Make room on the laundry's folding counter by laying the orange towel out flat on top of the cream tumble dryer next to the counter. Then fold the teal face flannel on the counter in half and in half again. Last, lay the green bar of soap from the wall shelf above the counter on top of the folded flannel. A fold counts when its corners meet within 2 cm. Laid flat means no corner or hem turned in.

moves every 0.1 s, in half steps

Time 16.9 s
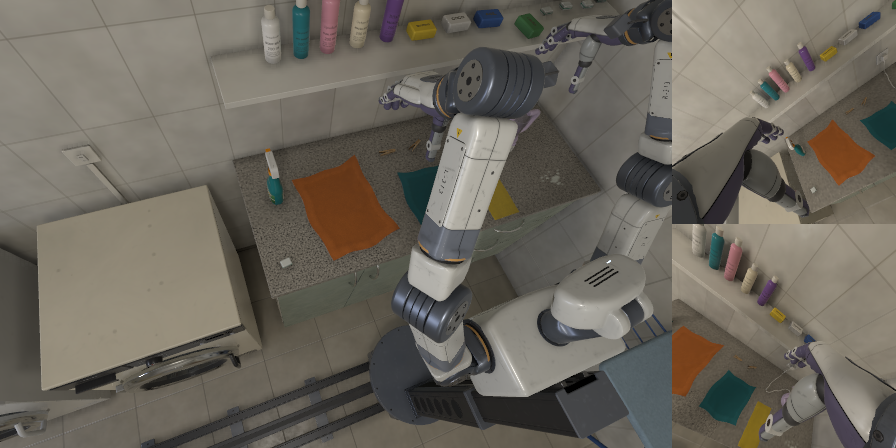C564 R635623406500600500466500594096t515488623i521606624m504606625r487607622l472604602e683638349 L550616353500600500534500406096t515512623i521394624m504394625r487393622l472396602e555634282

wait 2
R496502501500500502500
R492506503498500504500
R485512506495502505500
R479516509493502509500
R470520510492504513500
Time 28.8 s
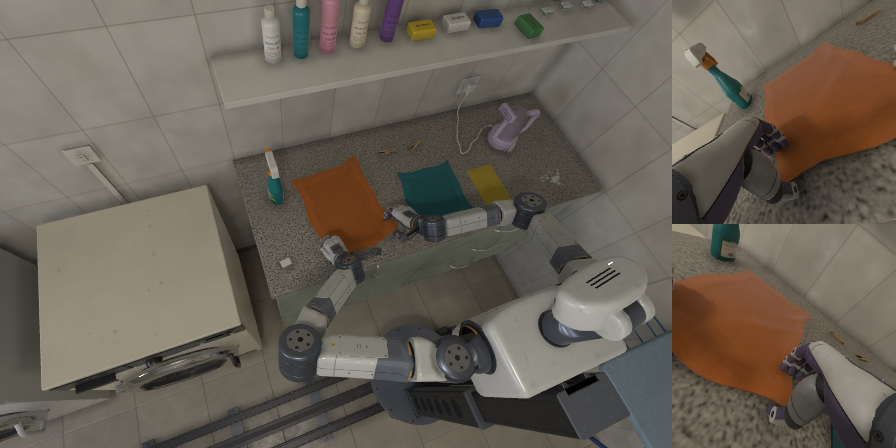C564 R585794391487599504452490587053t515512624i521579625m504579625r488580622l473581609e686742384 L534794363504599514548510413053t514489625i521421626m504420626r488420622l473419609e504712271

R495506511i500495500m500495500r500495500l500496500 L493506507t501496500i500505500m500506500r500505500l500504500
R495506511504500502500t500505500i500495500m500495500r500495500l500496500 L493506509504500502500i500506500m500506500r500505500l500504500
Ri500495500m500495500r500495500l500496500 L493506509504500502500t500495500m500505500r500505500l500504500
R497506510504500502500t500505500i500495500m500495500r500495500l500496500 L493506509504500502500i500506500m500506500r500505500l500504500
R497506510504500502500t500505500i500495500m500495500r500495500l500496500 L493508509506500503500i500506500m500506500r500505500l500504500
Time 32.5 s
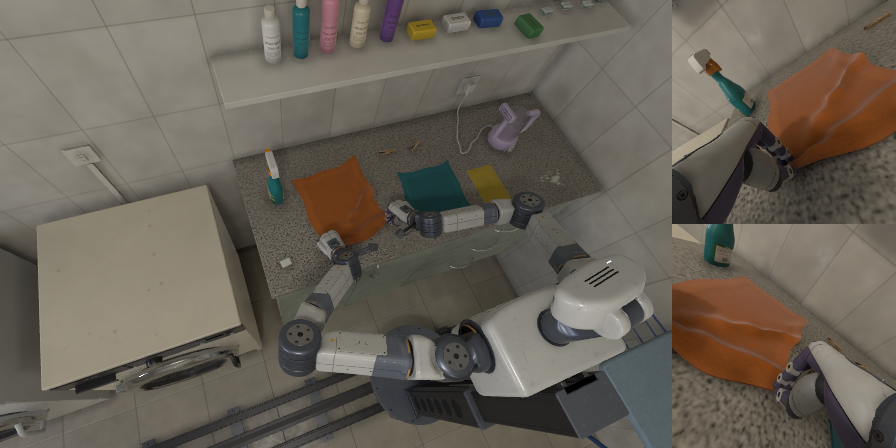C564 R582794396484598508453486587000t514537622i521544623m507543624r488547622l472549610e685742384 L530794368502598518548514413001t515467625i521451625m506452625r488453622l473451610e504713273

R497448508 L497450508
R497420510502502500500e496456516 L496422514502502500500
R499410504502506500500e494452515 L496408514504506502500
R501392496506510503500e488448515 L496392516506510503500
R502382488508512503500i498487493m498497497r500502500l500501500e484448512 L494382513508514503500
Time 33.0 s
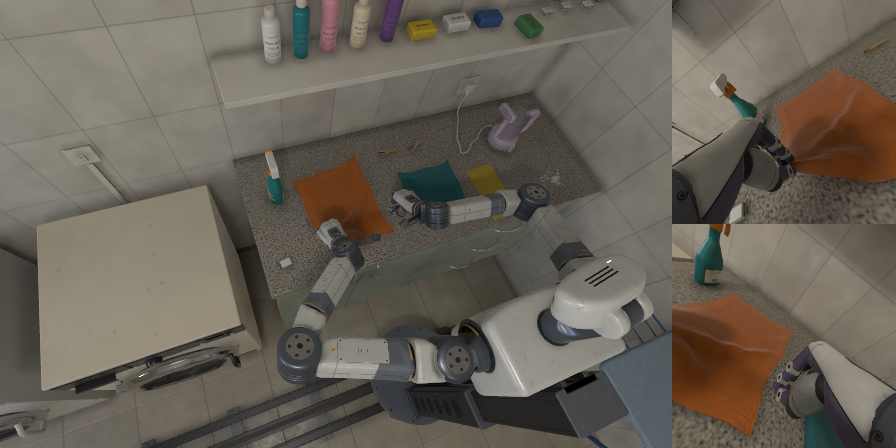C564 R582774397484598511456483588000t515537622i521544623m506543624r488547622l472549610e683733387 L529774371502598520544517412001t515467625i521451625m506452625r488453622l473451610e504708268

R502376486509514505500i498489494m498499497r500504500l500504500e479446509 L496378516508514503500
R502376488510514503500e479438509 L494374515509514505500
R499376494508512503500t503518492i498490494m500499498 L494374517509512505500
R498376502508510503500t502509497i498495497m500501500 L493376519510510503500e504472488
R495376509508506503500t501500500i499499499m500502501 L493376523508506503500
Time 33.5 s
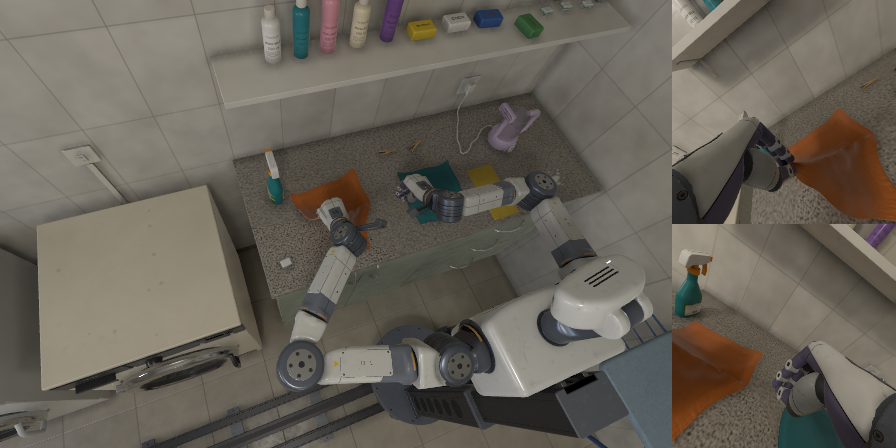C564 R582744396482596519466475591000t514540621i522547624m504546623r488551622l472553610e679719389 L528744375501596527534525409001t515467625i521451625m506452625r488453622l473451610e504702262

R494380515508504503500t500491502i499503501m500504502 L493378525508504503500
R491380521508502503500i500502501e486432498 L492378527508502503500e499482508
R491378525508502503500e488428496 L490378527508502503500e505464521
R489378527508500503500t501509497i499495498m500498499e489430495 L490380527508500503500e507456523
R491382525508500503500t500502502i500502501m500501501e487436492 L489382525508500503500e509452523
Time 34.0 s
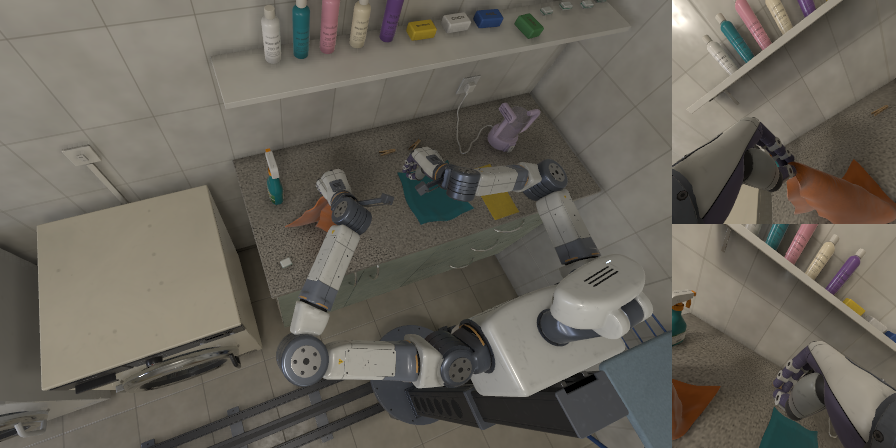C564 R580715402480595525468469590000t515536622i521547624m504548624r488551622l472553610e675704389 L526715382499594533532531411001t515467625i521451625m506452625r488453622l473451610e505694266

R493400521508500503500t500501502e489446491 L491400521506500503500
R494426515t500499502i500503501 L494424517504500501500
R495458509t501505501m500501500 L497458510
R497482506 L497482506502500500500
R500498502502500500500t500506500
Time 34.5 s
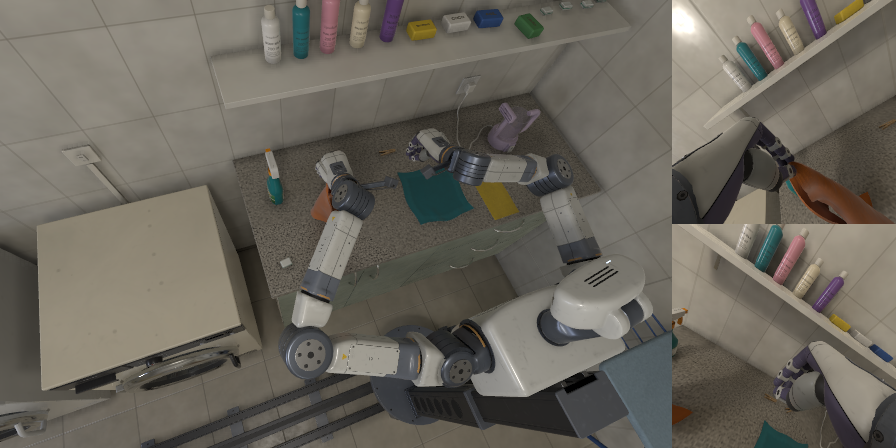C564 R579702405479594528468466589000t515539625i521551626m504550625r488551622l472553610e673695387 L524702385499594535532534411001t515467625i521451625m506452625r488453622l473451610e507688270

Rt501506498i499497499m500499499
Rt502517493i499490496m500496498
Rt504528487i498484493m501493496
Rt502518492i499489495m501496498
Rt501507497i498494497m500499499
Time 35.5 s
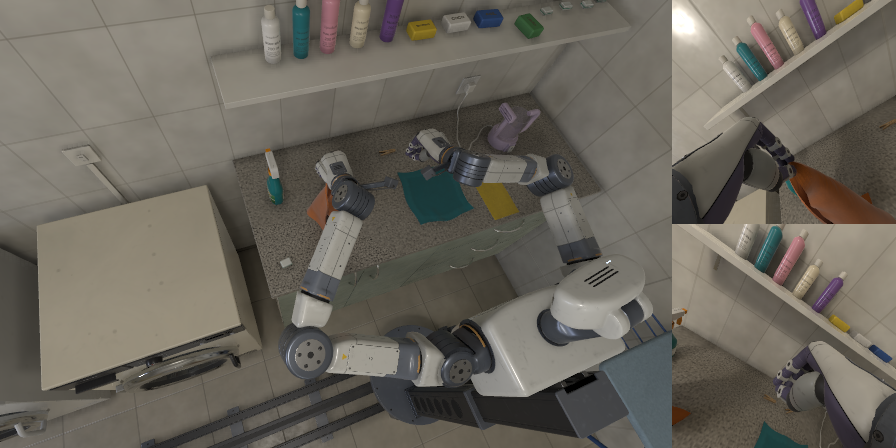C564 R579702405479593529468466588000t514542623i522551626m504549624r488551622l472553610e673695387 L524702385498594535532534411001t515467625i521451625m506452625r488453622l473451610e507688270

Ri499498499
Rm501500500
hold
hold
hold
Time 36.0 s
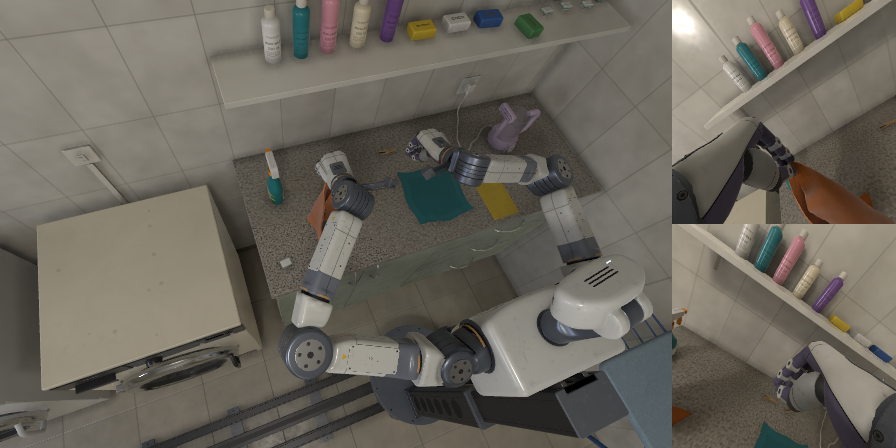C564 R579702405479593529468466588000t514542623i522551626m504549625r488551622l472553610e673695387 L524702385498594535532534411001t515467625i521451625m506452625r488453622l473451610e507688270

hold
Rt500501500
hold
hold
hold
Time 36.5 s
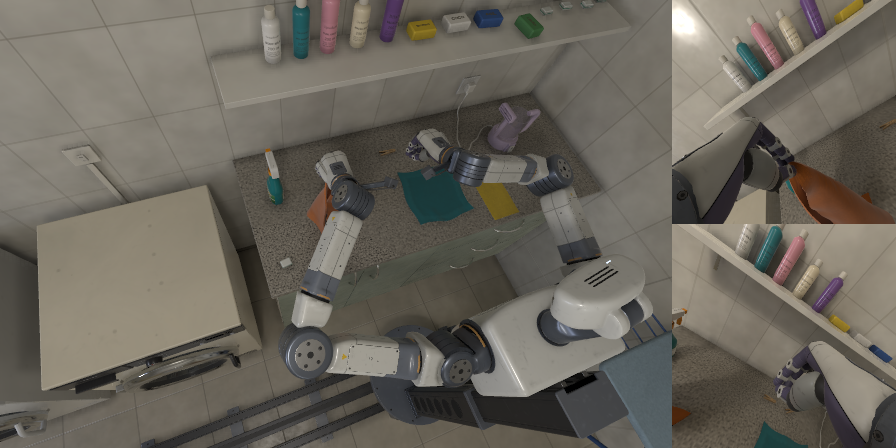C564 R579702405479593529468466588000t514542623i522551626m504549625r488551622l472553610e673695387 L524702385498594535532534411001t515467625i521451625m506452625r488453622l473451610e507688270

hold
hold
hold
hold
hold
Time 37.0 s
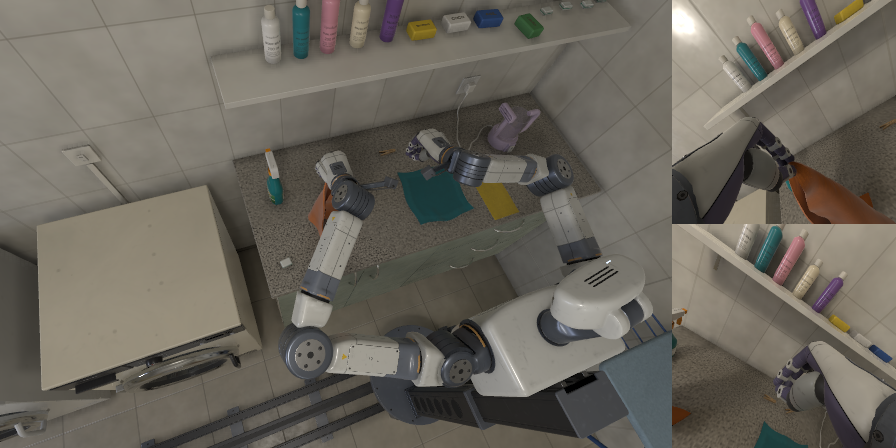C564 R579702405479593529468466588000t514542623i522551626m504549625r488551622l472553610e673695387 L524702385498594535532534411001t515467625i521451625m506452625r488453622l473451610e507688270

hold
hold
hold
hold
hold
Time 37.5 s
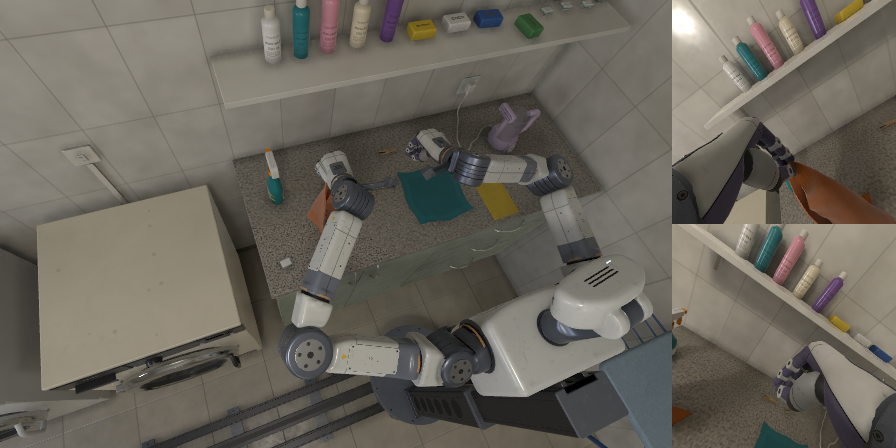C564 R579702405479593529468466588000t514542623i522551626m504549625r488551622l472553610e673695387 L524702385498594535532534411001t515467625i521451625m506452625r488453622l473451610e507688270

Rt500500499
hold
hold
Rt500501500i500499500
hold
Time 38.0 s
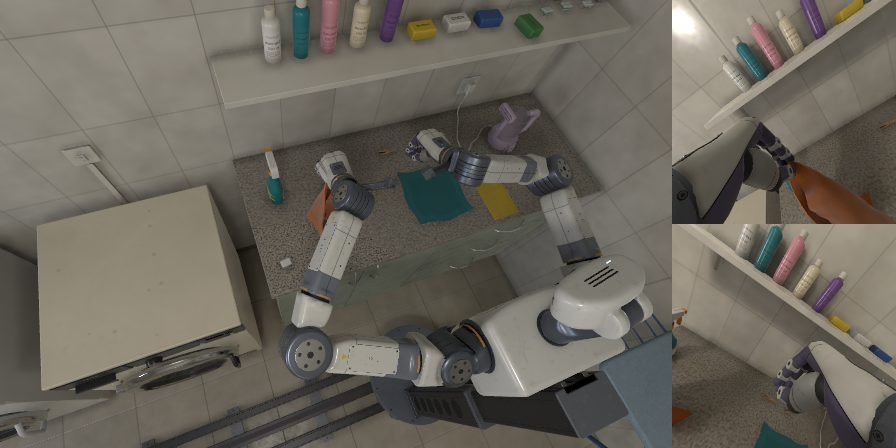C564 R579702405479593529468466588000t514542622i522551626m504549625r488551622l472553610e673695387 L524702385498594535532534411001t515467625i521451625m506452625r488453622l473451610e507688270

hold
Ri500498499
hold
hold
hold
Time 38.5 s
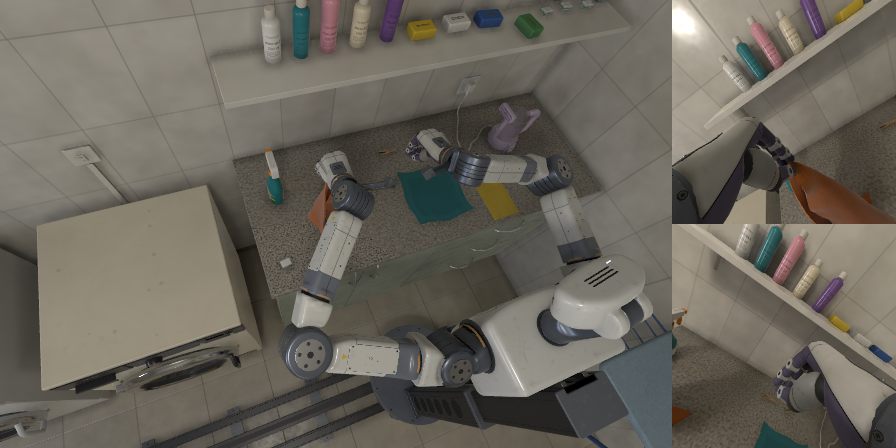C564 R579702405479593529468466588000t514542623i522551625m504549625r488551622l472553610e673695387 L524702385498594535532534411001t515467625i521451625m506452625r488453622l473451610e507688270

hold
hold
hold
hold
hold
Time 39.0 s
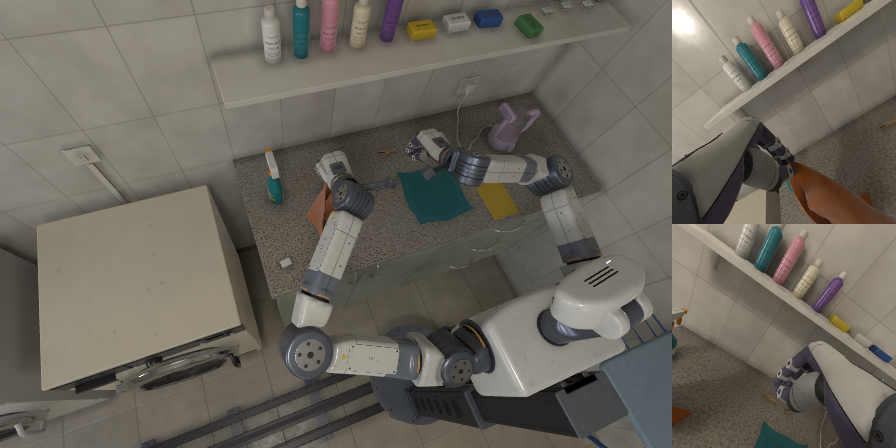C564 R579702405479593529468466588000t514542623i522551625m504549625r488551622l472553610e673695387 L524702385498594535532534411001t515467625i521451625m506452625r488453622l473451610e507688270

hold
hold
hold
hold
hold
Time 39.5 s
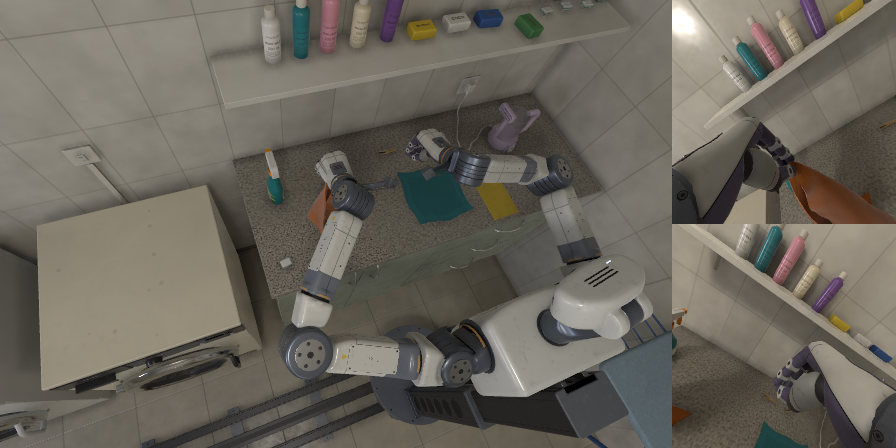C564 R579702405479593529468466588000t514542623i522551625m504549625r488551622l472553610e673695387 L524702385498594535532534411001t515467625i521451625m506452625r488453622l473451610e507688270

hold
hold
Rt501502500
Ri499498499
hold
R506512497495498505500t500494501i500505501m499507502r499507501l499506501 L502494498500494498500
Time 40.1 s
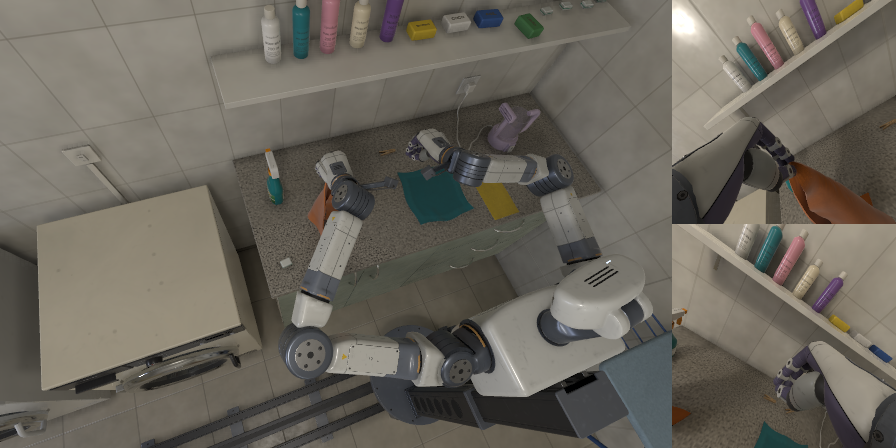C564 R579702405479593529468466588000t514542623i522551625m504550625r488551622l472553610e673695387 L524702385498594535532534411001t515467625i521451625m506452625r488453622l473451610e507688270

R517528494490496513500t500478502i502521503m499524503r499518502l498517503 L502486498498486498500
R527546491483492522500t500464502i501530502m500535502r499536500l499532501 L504478501497476496500
R536558490480490530500t500467500i499529500m500527500r500529499 L506472503495470493500
R540564489478488531500t501480499i498515498m501513498r501518498l502521497 L508470503495468493500
R538568489478490531500i498511498m500509498r501509498l502511497e582586508 L508470501495468493500e517458528
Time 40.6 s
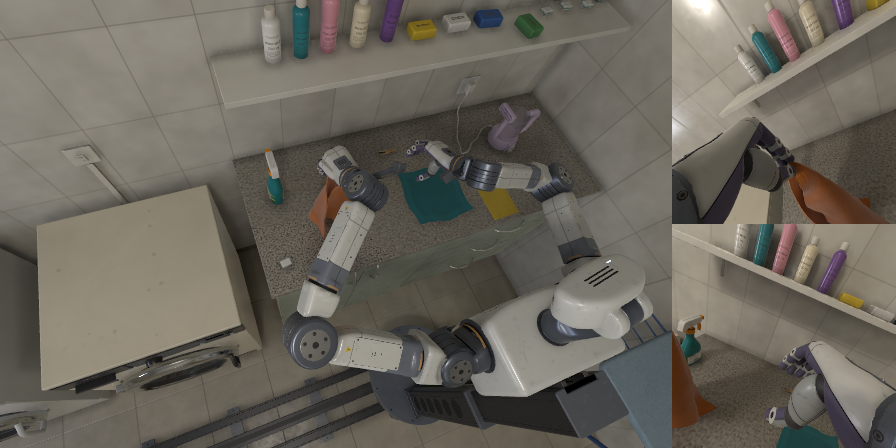C564 R585714402459590513468472591063t515506625i521584627m504583626r487586622l471587610e685709391 L525697385496595532551530419001t515467625i521451625m506452626r488453622l473451610e509683274

R532566486476490531500 L504472499495466493500
R528566485476490533500t500499500i500505499 L502472498497466492500
R520564486478490533500r500501500 L504476499497464492500
R511564489478492533500 L506478501499462490500
R501556490478494531500 L506482501499462490500
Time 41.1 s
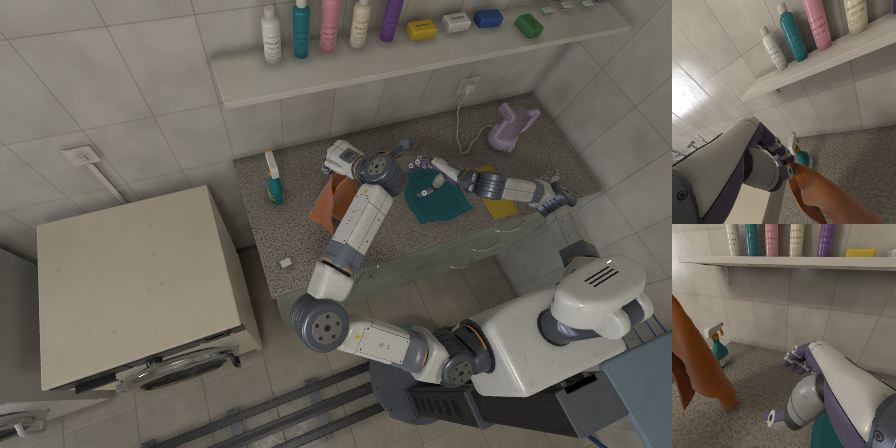C564 R589729398436576494468481593071t515504624i521589625m504589625r487590621l472592608e702730388 L526691385494596528574523437001t515467625i521451625m506452626r488453622l473451610e513675281

R493552489478494531500 L504484501499462490500
R485550488480496532500e526570471 L504486499500462488500
R483552488480496532500e522568469 L504488499500460488500
R483550490480496532500 L504488499502460488500
R483550492480496532500 L506488501501460490500e526470530
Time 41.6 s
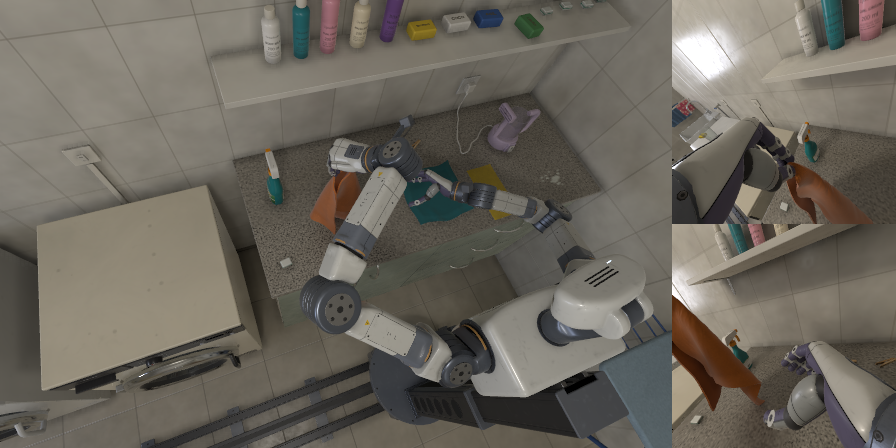C564 R585740395419555479468488594071t515504624i521589625m504589625r487590621l472592608e709747381 L527688384495596527592515465001t514467625i521451625m506452626r488453622l473451610e518669289

R481550490480496532500 L506488501501462490500e527472528
R481550488480498532500 L506488501499462490500e528474530
R481552488480498530500 L504490499500462488500e526480532
R481550490482496532500 L504488499502462488500e531474528
R481550490482496532500 L504490499502462488500e533468522
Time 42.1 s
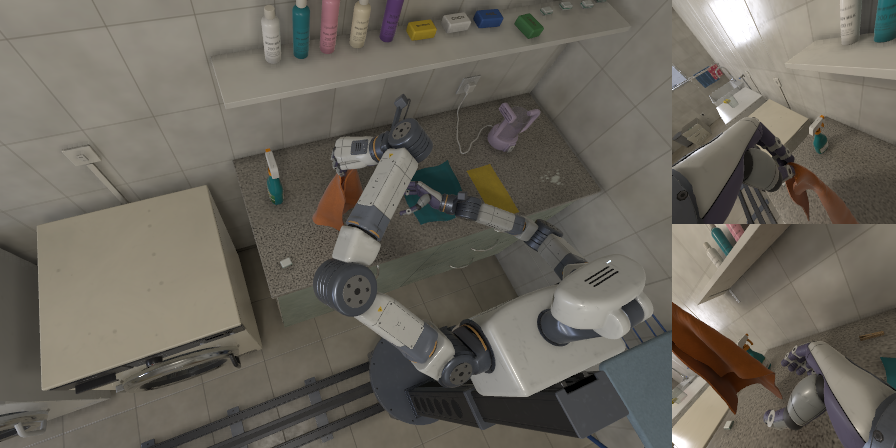C564 R580751392409529470467495594071t515504624i521589625m504589625r487590621l472592608e710763371 L529685384495596526600506495001t514467625i521451625m506451626r488453622l473451610e524663296

R483550490480496530500 L504488499501462490500e538464519
R485542490483498526500 L506488499499466492500e536466517
R489532493487498521500 L504492499499474492500e528474514
R493520495492500513500 L502494500501484494500e517486508
hold
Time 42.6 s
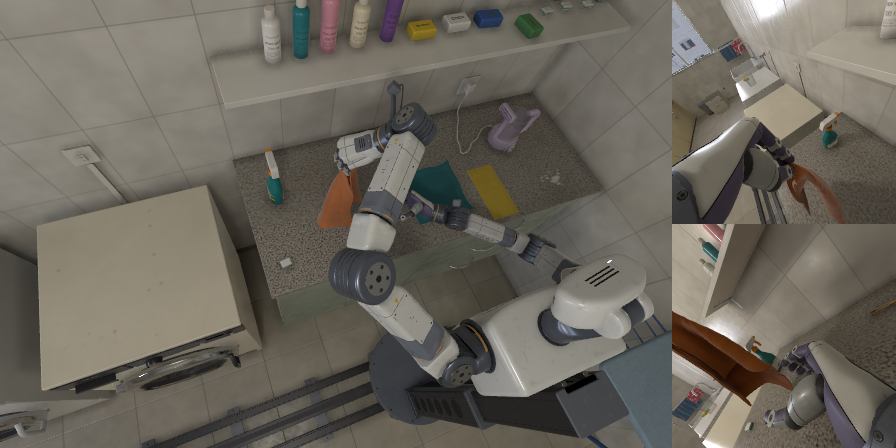C564 R577758390406509466466500594071t515504624i521589625m504589625r487590621l472592608e708773362 L530683384496597525599500517001t513467625i521451625m506451626r488453622l473451610e531656299

hold
hold
hold
hold
hold
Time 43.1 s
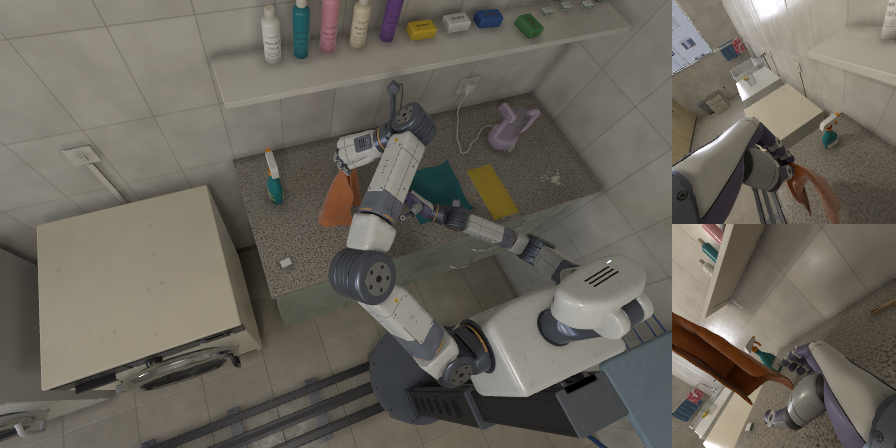C564 R577758390406509466466500594071t515504624i521589625m504589625r487590621l472592608e708773361 L530683384496597526599500517001t513467625i521451625m506451626r488453622l473451610e531656299

hold
hold
hold
hold
hold
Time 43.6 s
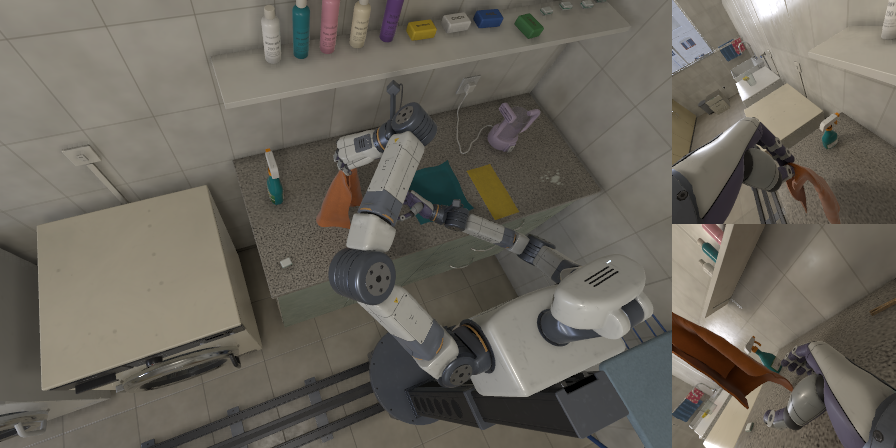C564 R577758390406509466466500594071t515504624i521589625m504589625r487590621l472592608e708773361 L529683384496597526599500517001t513467625i521451625m506451626r488453622l473451610e531656299

hold
hold
hold
hold
hold
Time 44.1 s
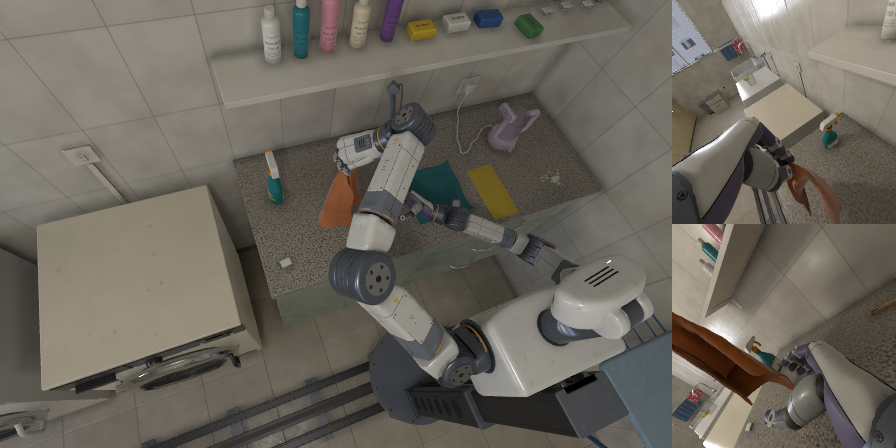C564 R577758390406509466466500594071t515504624i521589625m504589625r487590621l472592608e708773361 L529683384496597526599500517001t513467625i521451625m506451626r488453622l473451610e531656299

hold
hold
hold
hold
hold
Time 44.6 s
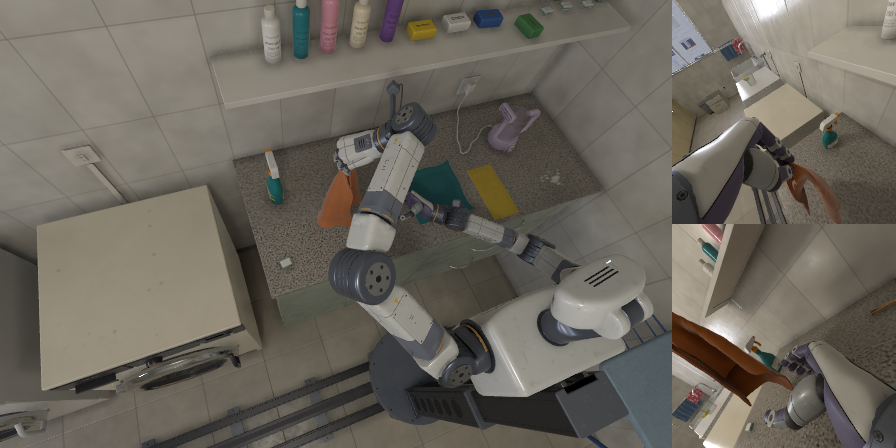C564 R577758390406509466466500594071t515504624i521589625m504589625r487590621l472592608e708773361 L529683384496597526599500517001t513467625i521451625m506451626r488453622l473451610e531656299

hold
hold
hold
hold
hold
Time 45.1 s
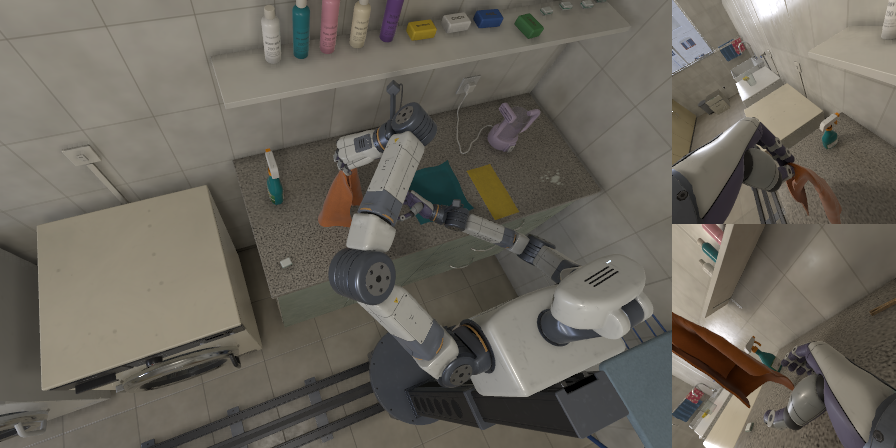C564 R577758390406509466466500594071t515504624i521589625m504589625r487590621l472592608e708773361 L529683384496597526599500517001t513467625i521451625m506451626r488453622l473451610e531656299

hold
hold
hold
hold
hold
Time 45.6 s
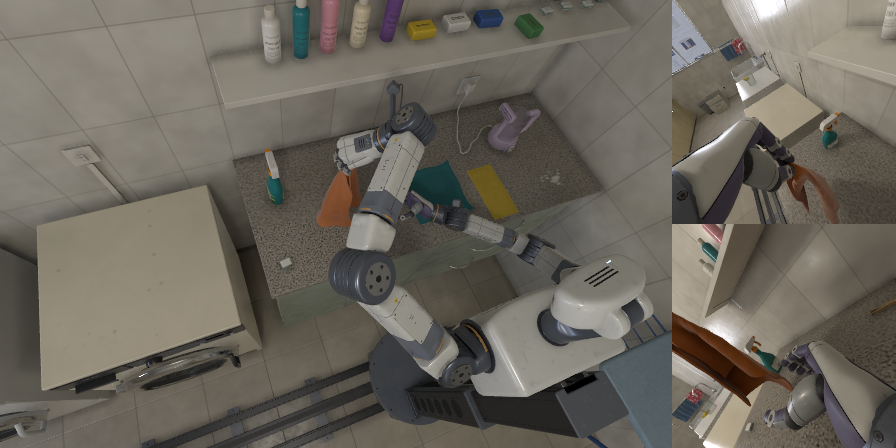C564 R577758390406509466466500594071t515504624i521589625m504589625r487590621l472592608e708773361 L529683384496597526599500517001t513467625i521451625m506451626r488453622l473451610e531656299

hold
hold
hold
hold
hold
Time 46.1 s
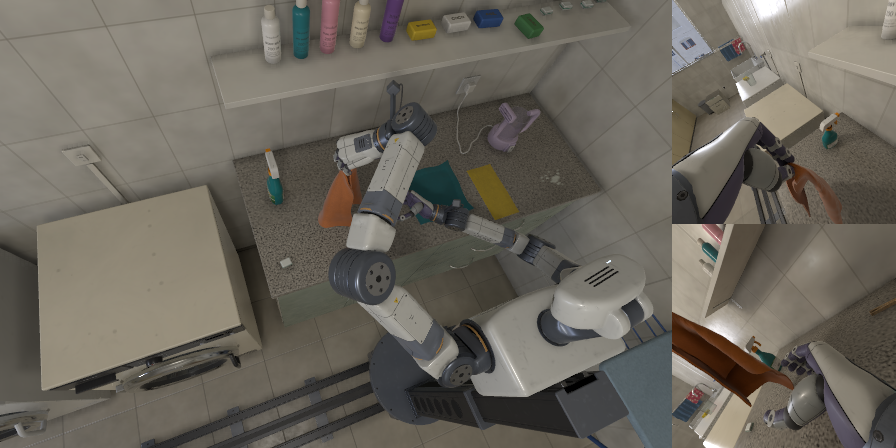C564 R577758390406509466466500594071t515504624i521589625m504589625r487590621l472592608e708773361 L529683384496597526599500517001t513467625i521451625m506451626r488453622l473451610e531656299

hold
hold
R489478493500504500500t500511500i500489500m500489500r500489500l500489501
R476454485500508502500t500512500i500488500m500488500r500488500l500488501
R467434478500512502500t500512500i500488500m500488500r500488500l500488500
R463430475500514502500t500510500i500488500m500488500r500488500l500490499
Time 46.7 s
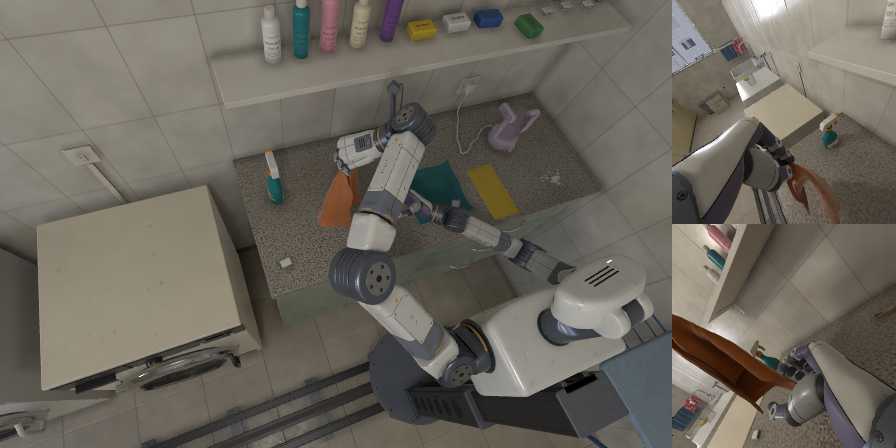C564 R573749387405508472471500596047t515516624i521577626m504577625r487578622l472578609e701777358 L530683384496597525599500517001t513467625i521451625m506451626r488453622l473451610e531656299

R465426475500516502500t500509500i500488500m500488500r500488500l500489500e421522472
R463424477499516504500t500509500i500488500m500488500r500488500l500488500e416514475
R462426479499516504500t500510500i500494500m500494500r500495500l500495500e414508479
R458430481499516504500t500503500i500499500m500499500r500496500l500496500
R452440484500516502500t500508498i500494499m500497499r500498500
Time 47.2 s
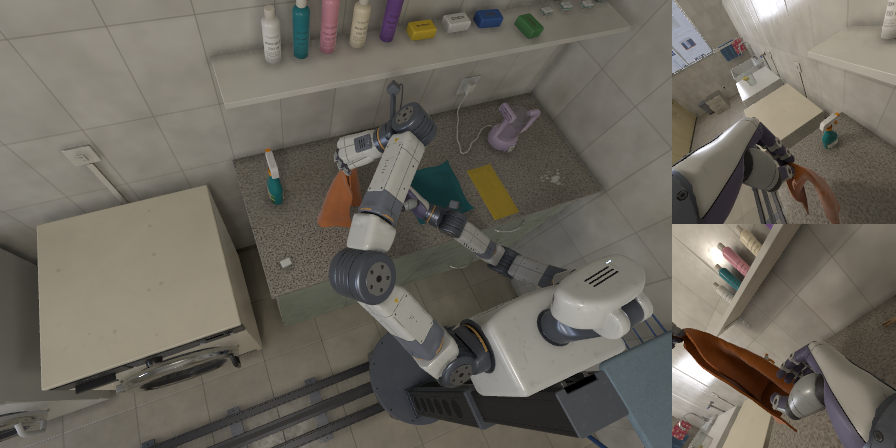C564 R563732383401506484484500599023t515527625i521565626m504565626r487565622l472567609e681780352 L530683384496597525599500517001t513467625i521451625m506451626r488453622l473451610e532656299

R445450489500514502500t500503500i500498500m500498500e419484490
R440464494500512502500t500509498i500495499m500497499e434470512
R438474498500512502500t500500501i500501500m500499500e448460528
R439480500500512502500e450460526
R439482500500510502500e451460520
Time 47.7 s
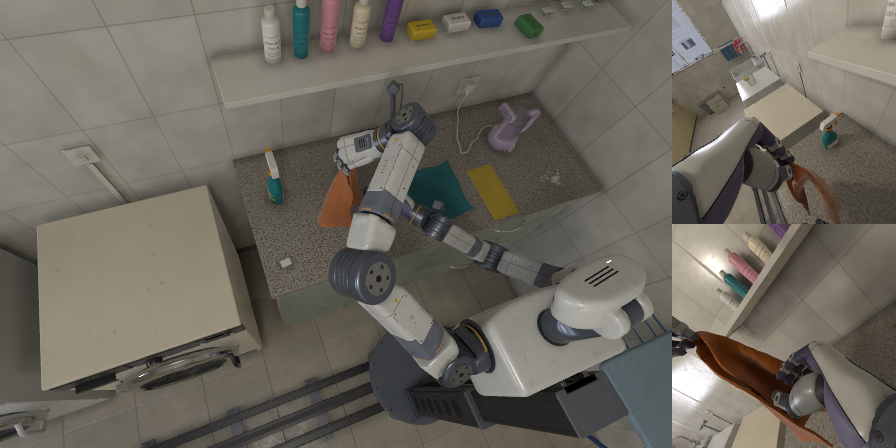C564 R549724382400504494494500600016t515531624i521562625m504563625r487564622l472565609e666774354 L530683384496597525599500517001t513467625i521451625m506451626r488453622l473451610e531656299

R444488499e459462519
R450494498500504500500e469464522
R458498499e477464525
R462500497e481464526
R465502493e483466524
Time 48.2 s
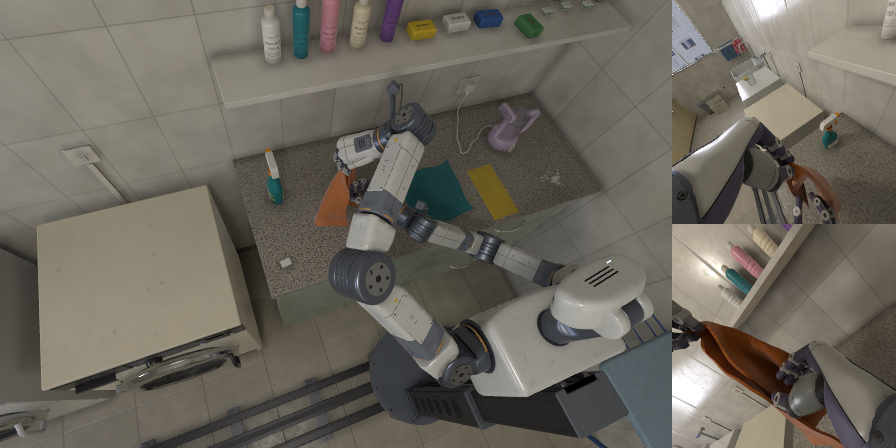C564 R538723382400504497497500600017t515531625i521563625m504563625r487564622l472565609e658765360 L529683384496597525599500517001t513467625i521451625m506451626r488453622l473451610e531656299

R465502489e483466522
R467502488e483466520
R471502490e484466518
R481502493e490476513
hold
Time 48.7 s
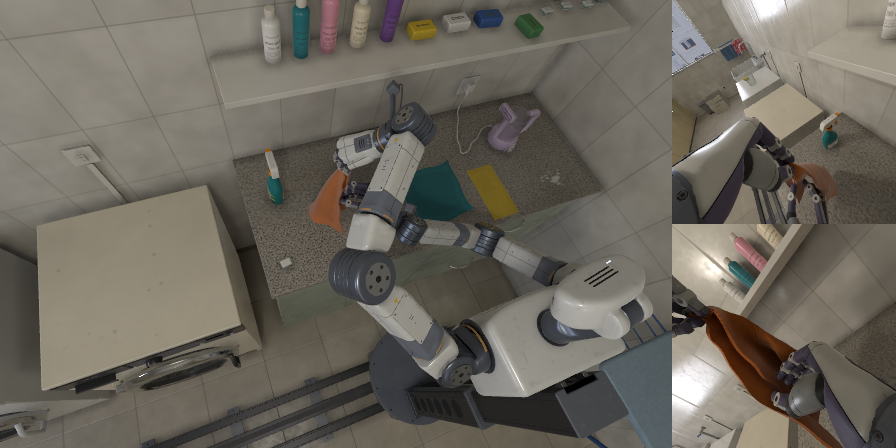C564 R532724379400504497497500600017t515531625i521563625m504563625r487564622l472565609e654758364 L529683384496597526599500517001t513467625i521451625m506451626r488453622l473451610e531656299

hold
hold
hold
hold
hold
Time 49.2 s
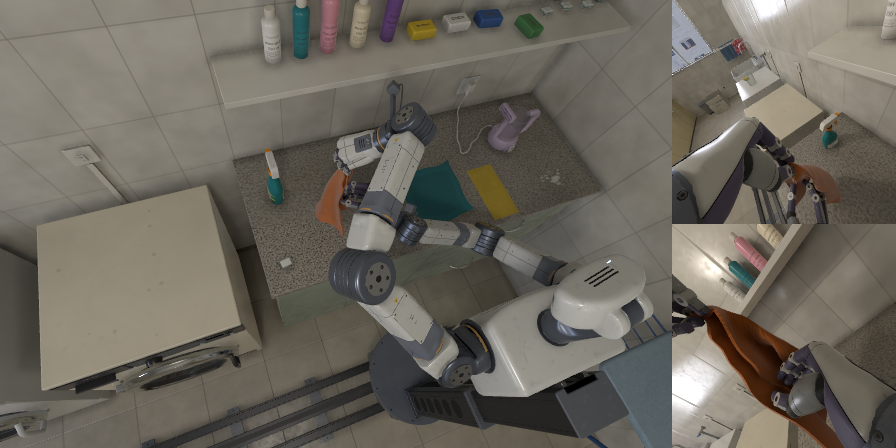C564 R531724379400504497497500600017t515531625i521563625m504563625r487564622l472565609e654757364 L529683384496597526599500517001t513467625i521451625m506451626r488453622l473451610e531656299

hold
hold
hold
hold
hold
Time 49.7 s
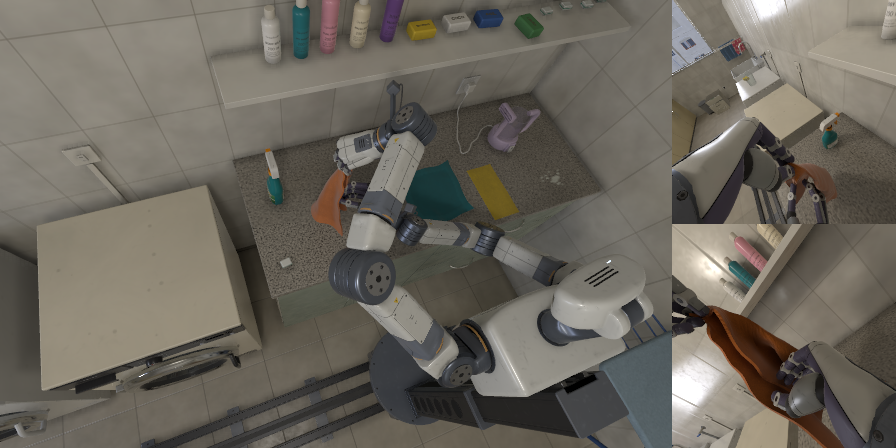C564 R531724379400504497497500600017t515531625i521563625m504563625r487564622l472565609e654757364 L529683384496597526599500517001t513467625i521451625m506451626r488453622l473451610e531656299

hold
hold
hold
hold
hold
